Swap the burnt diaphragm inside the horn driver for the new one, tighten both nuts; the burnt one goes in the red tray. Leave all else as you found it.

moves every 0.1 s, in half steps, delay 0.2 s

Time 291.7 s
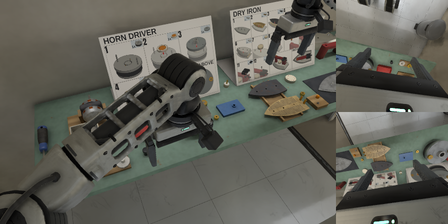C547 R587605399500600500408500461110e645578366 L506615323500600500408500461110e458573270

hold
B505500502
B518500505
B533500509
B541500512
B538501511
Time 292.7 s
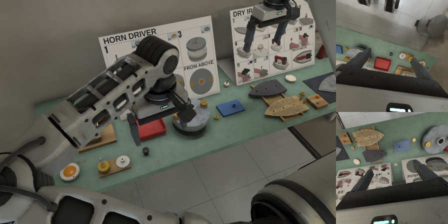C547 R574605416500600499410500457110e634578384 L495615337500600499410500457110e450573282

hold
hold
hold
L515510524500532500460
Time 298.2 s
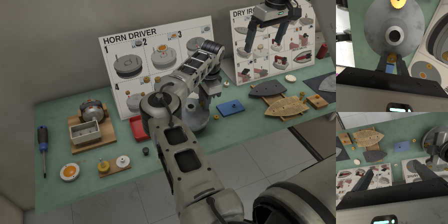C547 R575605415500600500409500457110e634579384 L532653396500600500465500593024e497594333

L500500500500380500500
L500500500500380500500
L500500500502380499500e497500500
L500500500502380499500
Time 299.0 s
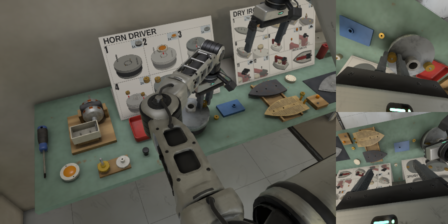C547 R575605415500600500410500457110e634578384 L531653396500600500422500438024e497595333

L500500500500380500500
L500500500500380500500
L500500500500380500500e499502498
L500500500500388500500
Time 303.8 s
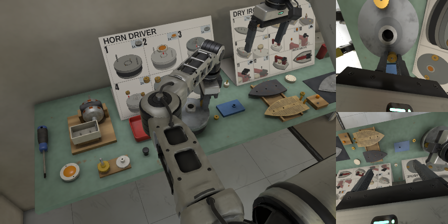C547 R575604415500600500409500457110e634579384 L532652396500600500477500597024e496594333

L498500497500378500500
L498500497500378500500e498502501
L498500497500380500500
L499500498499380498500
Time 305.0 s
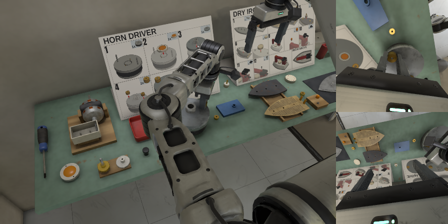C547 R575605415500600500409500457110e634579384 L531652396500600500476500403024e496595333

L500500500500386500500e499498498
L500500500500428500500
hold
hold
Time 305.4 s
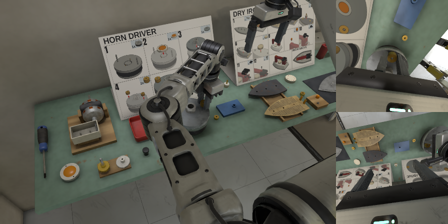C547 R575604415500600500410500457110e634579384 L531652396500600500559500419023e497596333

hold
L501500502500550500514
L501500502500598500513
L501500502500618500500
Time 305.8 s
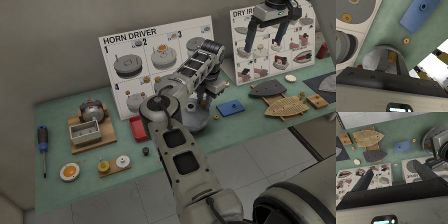C547 R575605415500600500410500457110e634579384 L531652396500600500568500427024e497596333

L500500500500620500500
L500500500500622500500e497490500
L500500500500622500500
L500500500500620500500
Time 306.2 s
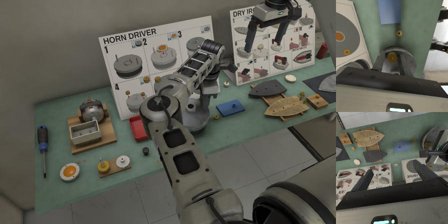C547 R575605415500600500409500457110e634579384 L531652396500600500496500400037e497596333

L499502498500620500500
L499502498500620500500
L500500500500620500500e502494503
L500500500498622501500
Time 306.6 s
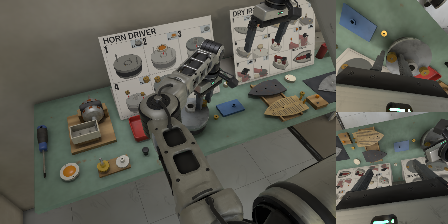C547 R575605415500600500409500457110e634579384 L531652396500600500419500441037e496595333

L498500501500622500500
L500502500500620500500e501496502
L500500500500620500500
L500498500501622502500
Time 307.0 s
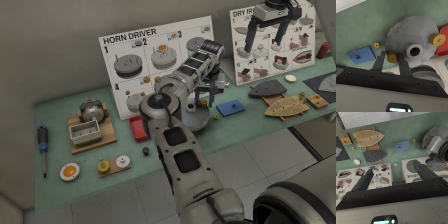C547 R575605415500600500410500457110e634578384 L531652396500600500403500526037e496595333

L500500500500622500500
L500500500500620500500e501494502
L502500499500620500500
L500500500501620502500
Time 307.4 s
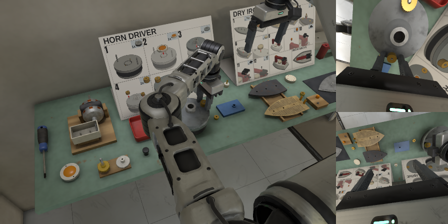C547 R575605415500600500409500457110e634578384 L531652396500600500460500591037e496594333

L500500500500620500500
L500500500500622500500e498492501
L500500500500622500500
L498500501500620500500
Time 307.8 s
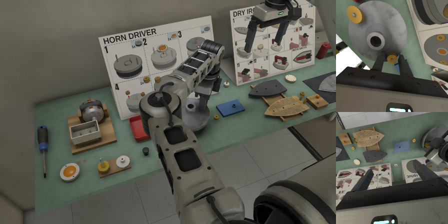C547 R575605415500600500409500457110e634578384 L531652396500600500545500589037e497593333

L498500501500620500500
L500500500500620500500
L500500500500604500475e501496502
L500500500500522500500
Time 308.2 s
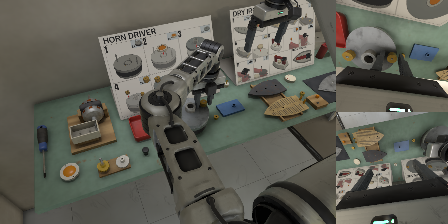C547 R575604415500600500409500457110e634579384 L531652396500600500598500521037e496593333

L498500501500434500500
L498500501500388500500e499500498
L498500501500378500500
L498498501500378500500
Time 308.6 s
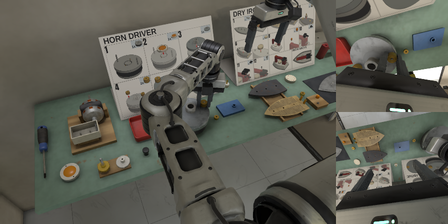C547 R575605415500600500410500457110e634578384 L531652396500600500600500501023e497593333

L498498501500380500500e499500498
L498498501500380500500
L498498501500378500500
L498498501500378500500e496496498
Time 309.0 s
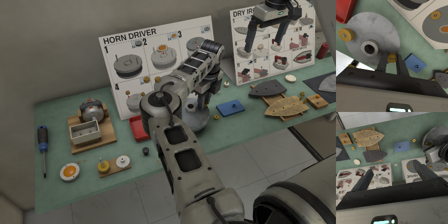C547 R575604415500600500410500457110e634578384 L531652396500600500562500579023e497593333

L497498500500380500500
L497498500500380500500
L497498500500378500500
L498498501500378500500
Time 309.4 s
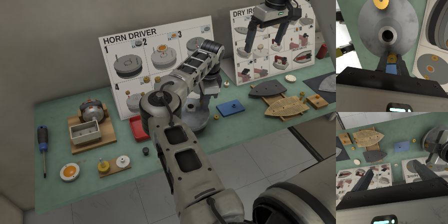C547 R575605415500600500409500458110e634579384 L532652396500600500478500597023e496593333

L498498501500378500500e504500502
L498498501500380500500
L498498501500380500500e500496500
L498498501500378500500
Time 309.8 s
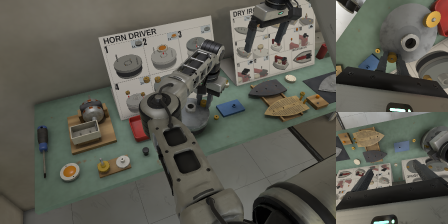C547 R575604415500600500410500457110e634578384 L532652396500600500410500543023e496594333

L498498501500378500500
L498498501500380500500
L498498501500380500500e499498498
L498498501500378500500
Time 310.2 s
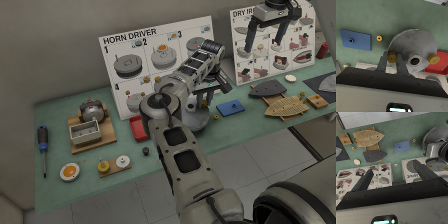C547 R575605415500600500409500457110e634579384 L531652396500600500410500457023e497595333

L500498500500378500500
L500498500500378500500
L500498500500380500500e498498497
L500498500502380499500
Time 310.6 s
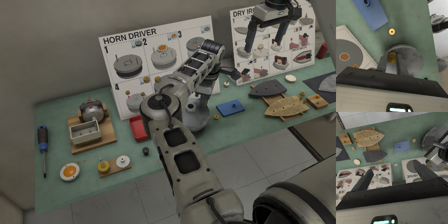C547 R575605415500600500409500457110e634579384 L531652396500600500466500406023e497595333

L500498500500388500500
L500498500500428500500
hold
L500498500500496500500
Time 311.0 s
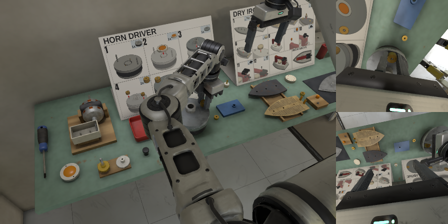C547 R575605415500600500410500457110e634579384 L531652396500600500559500419023e497596333

hold
L500498500500508500515
L500498500500550500513
L500500500500594500500
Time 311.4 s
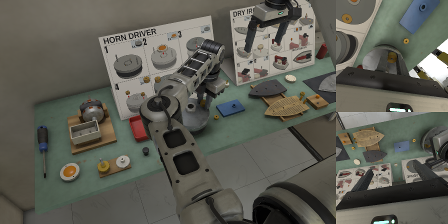C547 R575605415500600500410500457110e634579384 L531652396500600500568500427023e497596333

L500502500500616500500e499494498
L500502500500620500500
L500500500500620500500
L500500500500620500500
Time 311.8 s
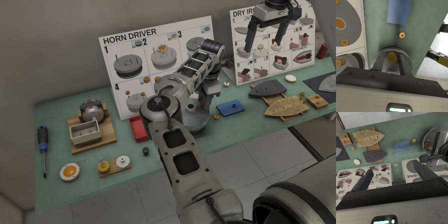C547 R575605415500600500410500457110e634578384 L531652396500600500517500402036e497596333

L500500500500622500500e500494503
L500500500500622500500
L500500500500620500500
L500500500500620500500e498490501
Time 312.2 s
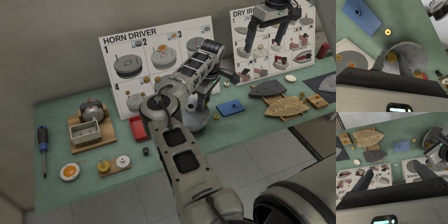C547 R575605415500600500409500458110e634578384 L531652397500600500434500425036e497595333

L499500498500620500500
L500498500500620500500
L500500500500620500500
L500502500500622500500
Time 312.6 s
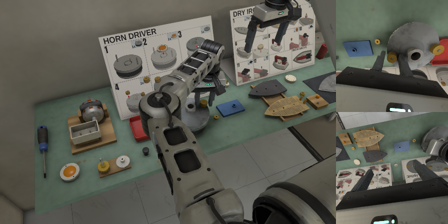C547 R575605415500600500409500457110e634579384 L531652396500600500400500504036e496594333

L500500500500622500500e501492502
L500500500501620502500
L500500500501620502500
L500500500500620500500
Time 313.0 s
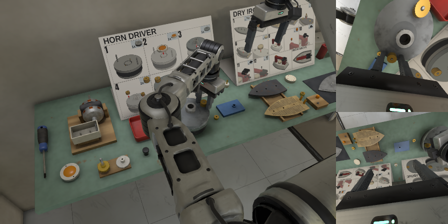C547 R575604415500600500410500457110e634579384 L531652396500600500440500580036e496594333

L500500500500620500500
L500500500500622500500e500490500
L500500500500622500500
L498498501501620502500
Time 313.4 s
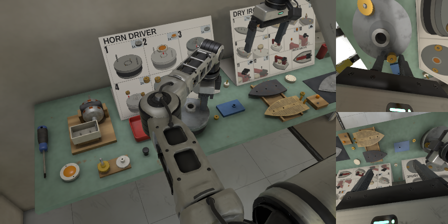C547 R575605415500600500410500457110e634579384 L531652396500600500524500597036e496594333

L500500500500620500500
L500500500500620500500
L503502500500620500500e502498499
L500500500500606500475
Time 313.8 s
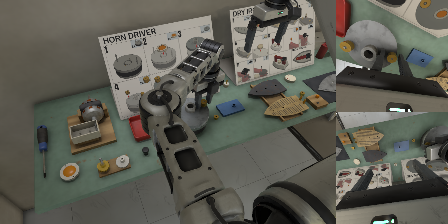C547 R575605415500600500410500457110e634579384 L531652396500600500591500542036e496593333

L500500500500522500500
L500500500500432500500e499500498
L500500500500388500500
L500500500500380500500
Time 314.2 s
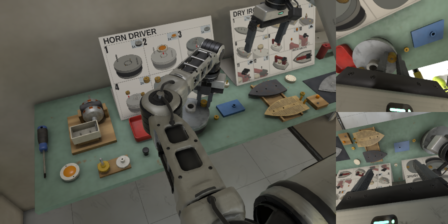C547 R575605415500600500409500457110e634578384 L531652396500600500599500483022e497593333

L500500500500380500500e496496498
L500500500500378500500
L500500500500378500500
L500500500500380500500
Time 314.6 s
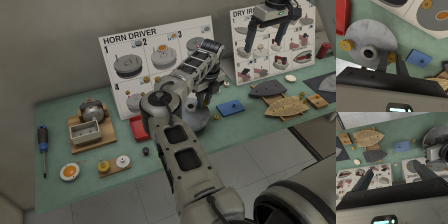C547 R575605415500600500409500458110e634578384 L531652396500600500578500563022e496592333

L500500500500380500500
L500500500500378500500e500498500
L500500500500378500500
L500500500500380500500
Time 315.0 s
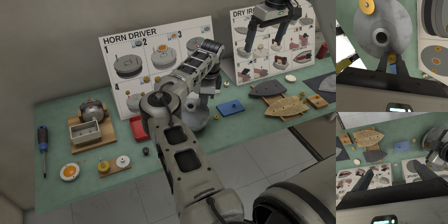C547 R575604415500600500409500457110e634579384 L531652396500600500500500600022e496593333

L500500500500380500500
L500500500500380500500e501500502
L500500500500378500500
L500500500500378500500
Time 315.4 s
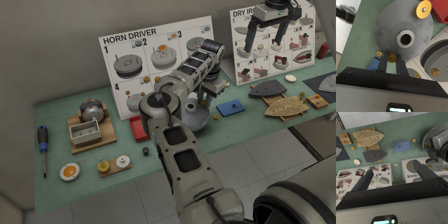C547 R575605415500600500410500457110e634578384 L532652396500600500422500563022e496594333

L500500500500380500500e499498498
L500500500500380500500
L498500501500378500500
L498500501500378500500
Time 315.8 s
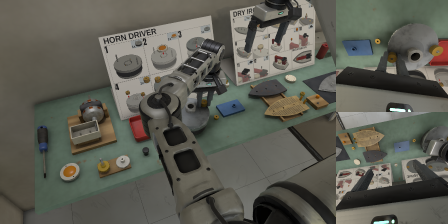C547 R575605415500600500409500457110e634578384 L531652396500600500402500479022e496594333

L500500500500380500500e498500497
L500500500500380500500
L500500500500378500500
L500500500500378500500
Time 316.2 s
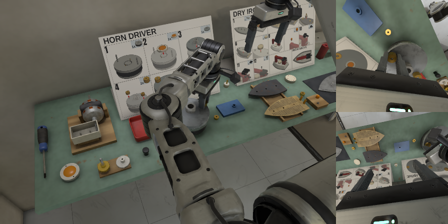C547 R575605415500600500409500457110e634579384 L531652396500600500455500411022e497595333

L500500500500380500500e498500497
L497500500500388500500
L497500500500428500500
hold
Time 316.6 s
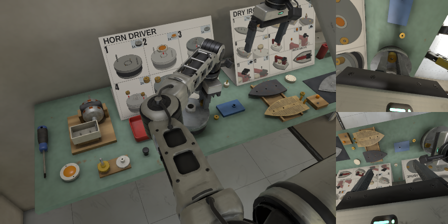C547 R575605415500600500409500457110e634579384 L531652396500600500542500409022e497595333

L500500500500496500500
hold
L499500498500508500514
L499502498500550500500
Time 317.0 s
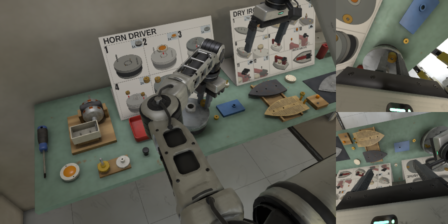C547 R575605415500600500409500457110e634579384 L531652396500600500568500427022e497596333

L499502498500596500500
L500502500502618499500
L501500502500620500500e500492500
L500500500500620500500
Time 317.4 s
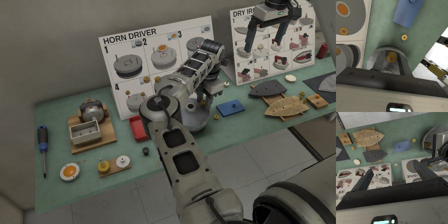C547 R575605415500600500410500457110e634579384 L531652396500600500538500408036e497596333

L500498500500622500500
L500500500500622500500
L500500500500622500500e502494503
L500502500500622500500
